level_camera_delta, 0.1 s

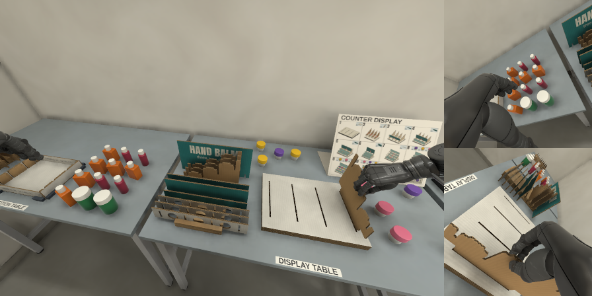R 495 494 373, -8 98 18, -99 -10 12, 0, tips 15 39 124, 24 55 125, 7 54 125, -10 43 56, -22 42 51. L -450 274 255, 0 100 0, 6 0 -100, 96, tips 15 12 123, 21 -106 124, 4 -106 125, -13 -107 122, -28 -104 102. Base. Head -3 39. Camera 1490, 0 62 78, 100 0 0

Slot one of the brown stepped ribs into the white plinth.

R500504500501500500499t501515494i498493497m500493497r500499500l501499500 L500500500500500500500 B500500500
